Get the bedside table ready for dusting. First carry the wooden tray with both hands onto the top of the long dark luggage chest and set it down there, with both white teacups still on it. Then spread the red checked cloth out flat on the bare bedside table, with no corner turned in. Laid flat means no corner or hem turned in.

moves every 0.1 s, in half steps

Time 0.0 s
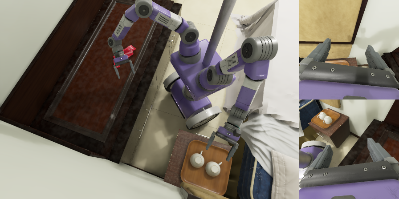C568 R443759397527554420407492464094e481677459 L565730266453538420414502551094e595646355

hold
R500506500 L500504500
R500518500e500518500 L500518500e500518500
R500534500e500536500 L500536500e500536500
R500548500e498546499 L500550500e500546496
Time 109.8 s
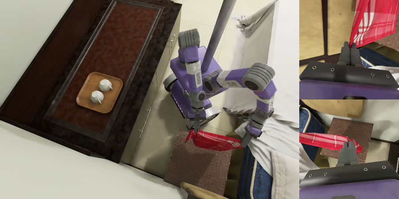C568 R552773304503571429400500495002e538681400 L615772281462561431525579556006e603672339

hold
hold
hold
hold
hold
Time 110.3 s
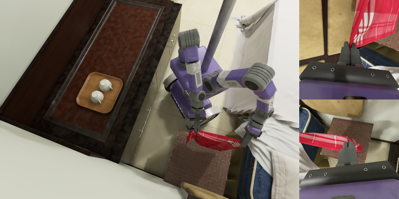C568 R552773304503571429400500495002e538681400 L615772281462561431525579556006e603672339

hold
hold
hold
hold
hold
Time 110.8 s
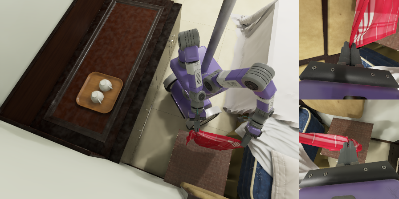C568 R552773304503571429400500495002e538681400 L615772281462561431525579556006e603672339

hold
hold
hold
hold
hold
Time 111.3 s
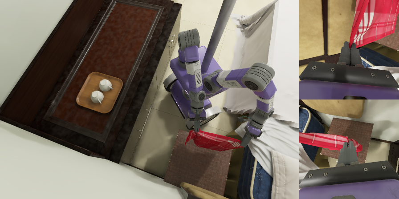C568 R552773304503571429400500495002e538681400 L615772281462561431525579556006e603672339

hold
hold
hold
hold
hold
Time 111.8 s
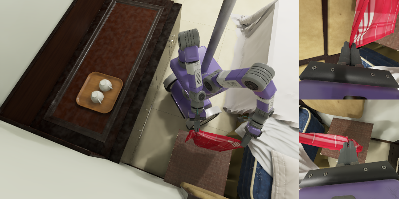C568 R552773304503571429400500495002e538681400 L615772281462561431525579556006e603672339

hold
hold
hold
hold
hold
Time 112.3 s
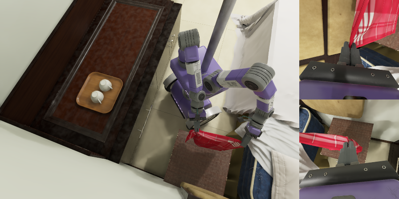C568 R552773304503571429400500495002e538681400 L615772281462561431525579556006e603672339

hold
hold
hold
hold
hold
hold
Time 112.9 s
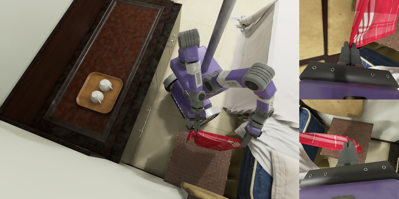C568 R552773304503571429400500495002e538681400 L615772281462561431525579556006e603672339

hold
hold
hold
hold
hold
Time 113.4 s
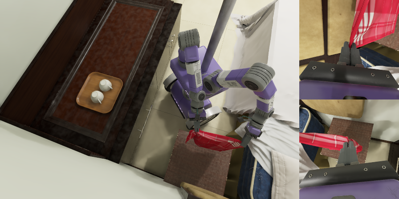C568 R552773304503571429400500495002e538681400 L615772281462561431525579556006e603672339

hold
hold
hold
hold
hold
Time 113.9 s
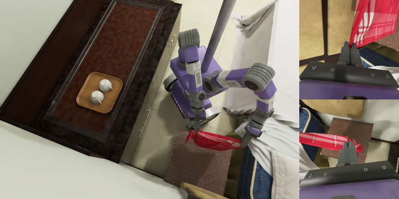C568 R552773304503571429400500495002e538681400 L615772281462561431525579556006e603672339

hold
hold
hold
R500504500 L503500499
R500508500 L507500499
R500512500 L508500497
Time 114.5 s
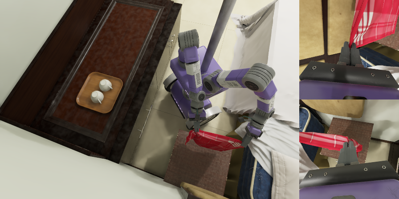C568 R552774304503571429400500495002e537681399 L616772281462561431525579556006e603672338

R500512500 L508500497
hold
hold
hold
hold
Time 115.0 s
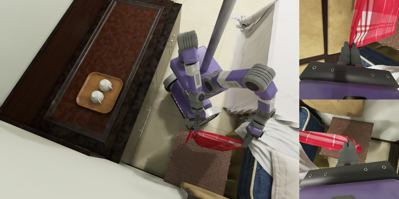C568 R552775304503571429400500495002e536682398 L616772280462561431525579556006e603673338

hold
hold
hold
hold
hold
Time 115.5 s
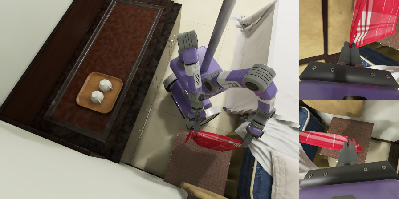C568 R552775304503571429400500495002e536682398 L616772280462561431525579556006e603673338

hold
hold
hold
hold
hold
hold
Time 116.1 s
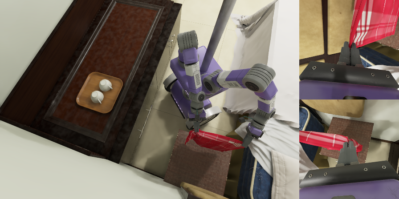C568 R552775304503571429400500495002e536682398 L616772280462561431525579556006e603673338

hold
hold
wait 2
R492506482494502500500 L494508483495498502500
R483510457485506500500 L484514455491494505500
R464512406483506500500 L464516406491494505500
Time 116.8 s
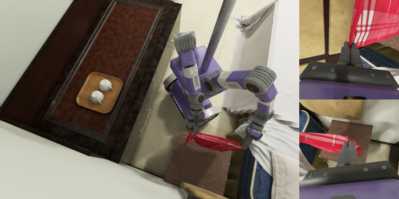C568 R550776300502567426400499497002e532686395 L615774276462558428522581554006e605674335

R451510364484504498500 L450512366492496503500
R444512349486504499500 L443512350492496503500
R452508367480504501500 L450508366492494503500
R462504390476504501500 L459504391493494501500
R459502402474504500500 L463502403495496502500
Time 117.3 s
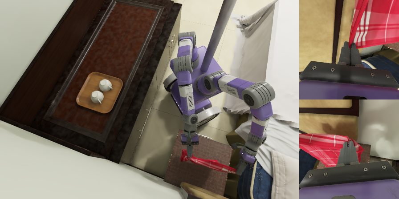C568 R538779265499554416400500501002e531709379 L602777241463552423518585549006e604683322

R462504401474502500500 L463504403495498502500
R480514447 L482512448497496501500
R510528530506498500500 L512524529501496498500e510500502
R529544583523494501500 L533540584503496497500
R529610578530492501500 L532606577508496497500
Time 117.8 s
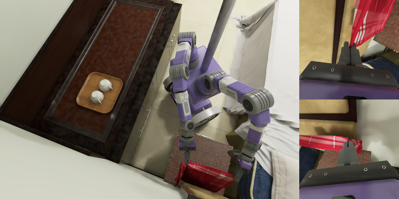C568 R536784261500551414400500500002e527718376 L601782238466551421516586549006e605687317

R520684558534490501500e517562479 L521680556510496497500
R526722564534490501500 L524716563510496497500
R534712587532492502500 L534712587508494497500e550668434
R536688603528492500500 L538692604510484496500e547664458
R538660605525492501500 L538672605515472495500e534644479
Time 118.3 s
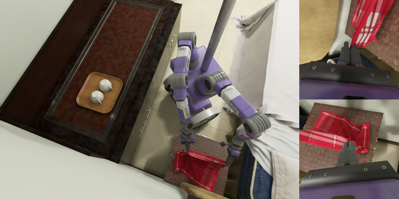C568 R544837282505574433400500492002e527740372 L609835259473559424514581557006e616725300

R539614602523494503500 L537628603517466496500e525610497
R536572594523494503500 L536586594516466498500
R527540578523494503500 L529550578516466498500
R520520558521494502500 L522528558515468495500
R511510532514496501500 L511512532510480497500
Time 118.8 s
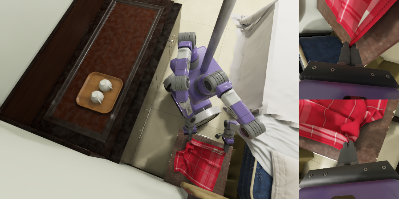C568 R553856305507586449401500486002e531743371 L617857282498570429497571570006e620744300

L502504512
hold
hold
hold
hold
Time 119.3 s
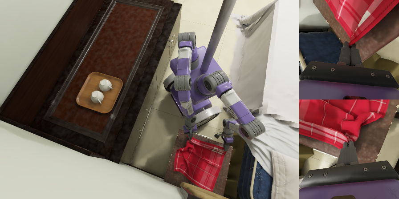C568 R553857306507587452401500485002e533742371 L617857283500571430495570571006e620744300

L499500497
hold
hold
hold
hold
R500496506 L497498501
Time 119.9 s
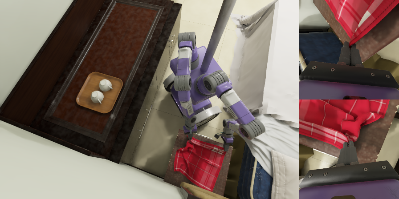C568 R553857306507587452401500485002e533742371 L617857283500571430495570571006e620744300

R497492514502504501500 L492496503
R492486520504508500500 L486494507
R491480529504508500500 L480492512
R489476534504510500500 L478488513
R488476536506512500500 L478488513
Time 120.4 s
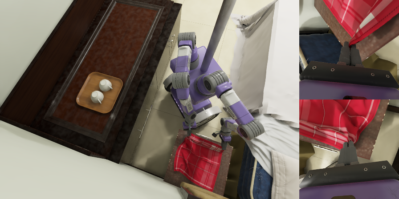C568 R551852314504589454400501493002e530735372 L613855285500571430495570571006e618744299

R489478534506512500500 L478490511
R489480532506510500500 L478492511
R490484524504508501500e505470504 L484492509
R494490515502504501500 L491494507
R497496507502502501500
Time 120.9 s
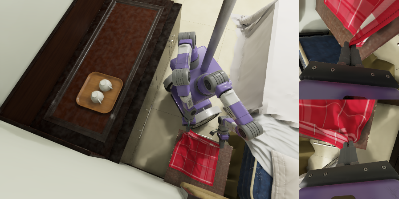C568 R548847320500590457400500500002e530727373 L608853288500571430495570571006e616743298

hold
hold
L500500500
hold
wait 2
Re481504503
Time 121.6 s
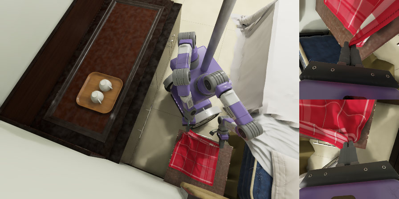C568 R548847320500591458400500500002e531727373 L608853288500571430495570571006e616743298

Re465512506
Re458518507
R502502501e463520507
R503506503e480518503 L503504503500502500500
R505512504503500499500e498510499 L508510507500504500500
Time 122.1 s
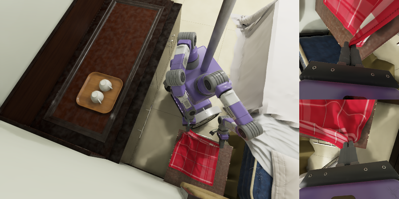C568 R549848321500591458400500500002e522731374 L609853288499571430495570571006e617743298

R509520506504500500500 L514518514500506500500
R512530509506500500500 L516522519498508499500
R514534512506498500500 L519524523497510501500e525532514
R516534513506498500500 L521526523497510501500e526534517
R515534510506500500500 L521526523498510499500e520532514
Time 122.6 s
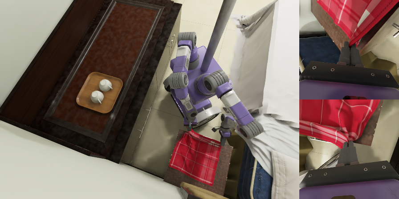C568 R552856323500593463400500499002e527736372 L614860294493570429501571570006e621751301

R515534510507500499500 L519526523500510500500e516528513
R514534512507498499500 L519526523500510500500e517530516
R513530511506498500500 L518524520498510499500
R510522508 L515518517498508499500
R507514505504500501500e523506496 L509510510
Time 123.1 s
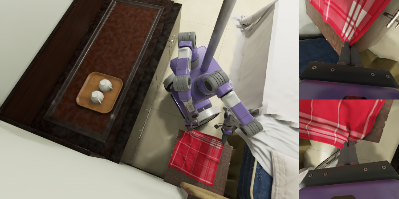C568 R556864326500595468400500499002e532742371 L618866299488569429507572569006e626759305

R502506501e520498497
Re512498498 L502502501
hold
hold
hold
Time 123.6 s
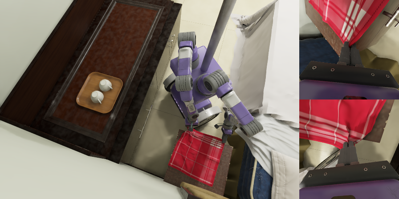C568 R556865326500595469400500499002e535742370 L618866299488569429507572569006e626759305

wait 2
R500502500500500500514 L500500500500500500516
R500504500500500500513 L501498498
R500504500
R500504500500500500519 L499498497
R500504500
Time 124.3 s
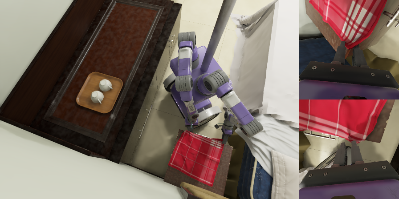C568 R556865326500595469400500499016e535742370 L618866299488569429507572569022e626759305

R500504500
L500498500
hold
hold
hold
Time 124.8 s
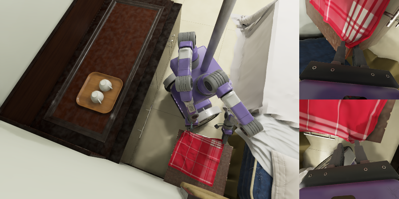C568 R556866326500595469400500499030e535743370 L618865299488569429507572569022e626759305

R500496500 L501498503
R500490500 L501496507
R500480500 L503492514
R500470500 L503488519
R498460499 L502480518501500503500
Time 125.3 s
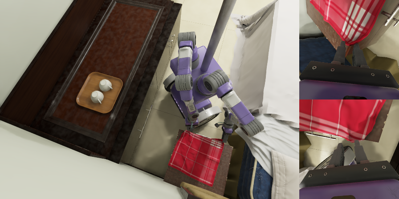C568 R556862326500595469400500499030e535739371 L619864301488569429507572569022e627758306

R494454500498500499500 L499474514504498506528
R486444499496498499500 L492464503506492511500
R477436497496496500500 L486454492509490516500
R474432496494494500500 L477446478511488522500
R474434496494494500500 L468446468514484525535
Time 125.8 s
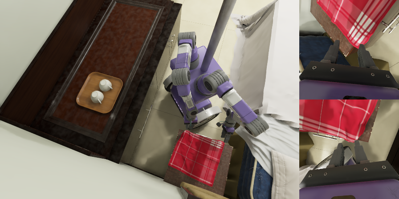C568 R551846325501594465400500496030e529725374 L616853301484572433493567574050e626745304

R475448497496496500500 L455456461514482525500
R484462498496498499500 L447470455514484525500
R490480498498498499500 L436484449514484525500e473454491
R494492498 L428492448514484525500
L426498447514484525500
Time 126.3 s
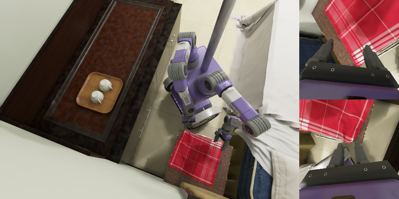C568 R547837325502593463400500493030e525717377 L601846289477576439466552578080e619730301

L425500446514484525500
L425500446514484525500
L425500446514484525500
L426502447515484523500e483496493
L428506450513484522500
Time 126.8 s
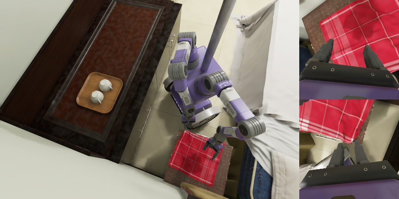C568 R547837325502593463400500493030e525717377 L580846274467577446445531577080e611727298

L435514453513486522500
R500500500 L436522455513486522500
L442528457511486522500
L445532459510488519500
L455530463509490516500e501546496
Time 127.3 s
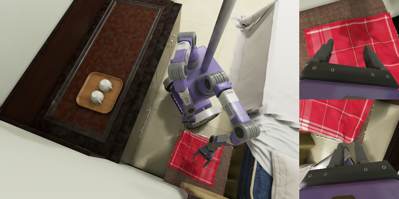C568 R547837325502593463400500493030e525717377 L563852261459576449430510571080e607736295

L461524469507490514500
L474518479506492511500
L482512486503496508500
L492504493
L496500499
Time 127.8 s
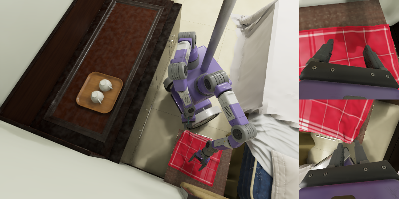C568 R547837325502593463400500493030e525717377 L556857256455574450426500567080e608743295

L500500500500500500500
hold
hold
L499506502
L499516502
L500528500
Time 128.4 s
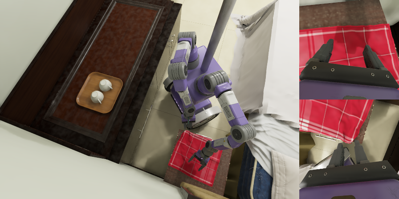C568 R547837325502593463400500493030e525717377 L556858256455574450426500567080e607745295

L500534500
L500532500
L500526500
L500518500
L500510500
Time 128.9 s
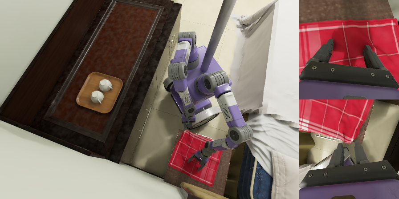C568 R547837325502593463400500493030e525717377 L556866256455574450426500567080e607752295

L501504496
L501502492
L501500486500498500500
L502500479500496500500
L503500475500496500500e502506501
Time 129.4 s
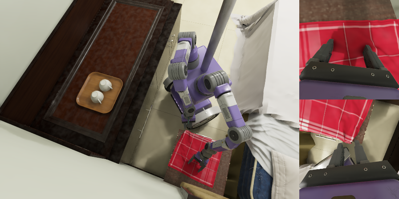C568 R547837325502593463400500493030e525717377 L556866253456574450425500566080e606753295

L503500475500496500500e504506501
L503502475
L502500473500496500500
L503500475500496500500
L503500475500496500500
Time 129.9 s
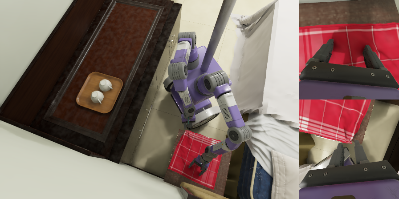C568 R547837324502593463400500493030e525717377 L557866246457574448423500564080e606754295

L501500475
L501500475500496500500
L503500475
L503500475500496500500
L503502475500496500500
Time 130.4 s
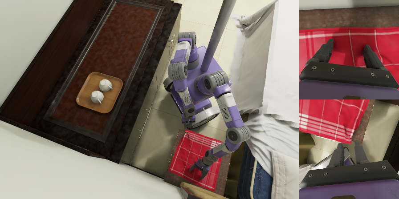C568 R547837325502593463400500493030e525717377 L558866239459574447421500561080e605756295

L503500477
L502500484500498500500
L503502488
hold
hold
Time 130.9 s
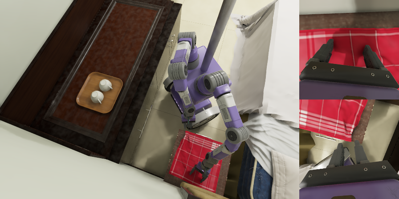C568 R547837325502593463400500493030e525717377 L558866235460574446420500560080e605757295

hold
L499502497
L500502496
L500502489500498500500
L502502484
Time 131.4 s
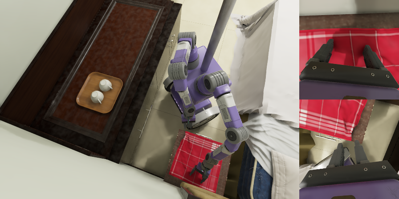C568 R547837325502593463400500493030e525717377 L558866234460574446419500559080e605758295

L502502479
L503502477500498500500
L503502477
L500502478500498500500
L500502483
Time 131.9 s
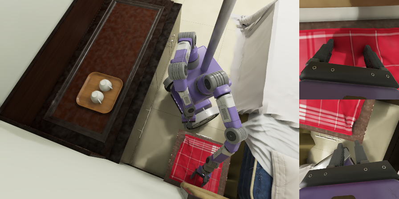C568 R547837325502593463400500493030e525717377 L559866228461574445418500558080e604761296

L500502489500498500500
L500502494
hold
hold
R507508492498500499530
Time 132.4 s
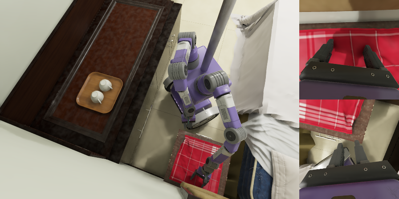C568 R547837324502593462400500493030e525717377 L559866227462574445418500557080e604761296

R514516480494500500500
R524528467489500500500
R533540455487500499500
R538546448486498499500
R541546445484498498500
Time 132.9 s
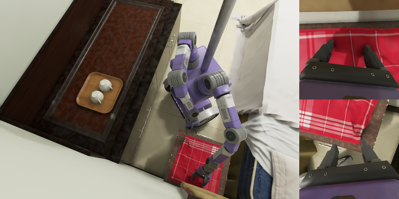C568 R555846313503588453400500493060e525731373 L559866227462574445418500557080e604761296

R542548444484500498500
R542548444483500500500
R539546445483498500500
R538544448484498498500
R529540460487500499500
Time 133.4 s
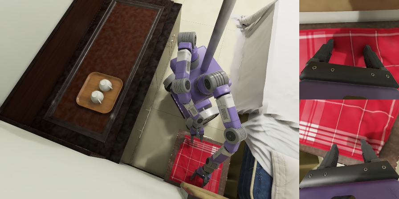C568 R566859299505580441400500492060e532753371 L559866227462574445418500557080e604761296

R520532471492500499500
R510524480
R505520487
R501520492
R500518494
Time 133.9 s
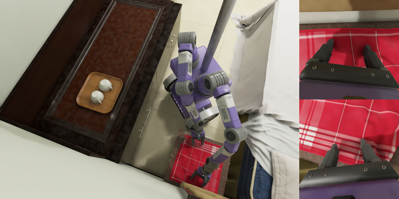C568 R568865295505579439400500492060e538762372 L559866227462574445418500557080e604761296

R500514496
R500508496
R501504498
hold
R502504501500500500500
hold
R499504502
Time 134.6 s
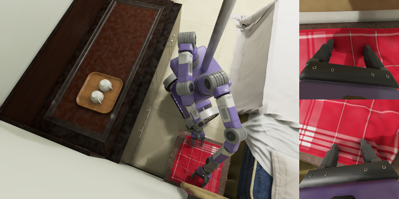C568 R568867294505579438400500492060e539764373 L559866227462574445418500557080e604761296

R497504503 L496502500
R492504503 L490502503
R484504507 L483502506
R478504511 L477502508
R474504511 L472502510
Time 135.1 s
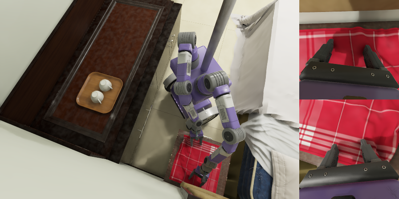C568 R565867295505579438400500492060e536764373 L555866228462574445418500557080e601760295

R470504512 L470502512
R466504515 L467502513e474492494
R466504515 L467502513e474494494
R467504513 L468502511e470494494
R467504513 L467502513e464492494
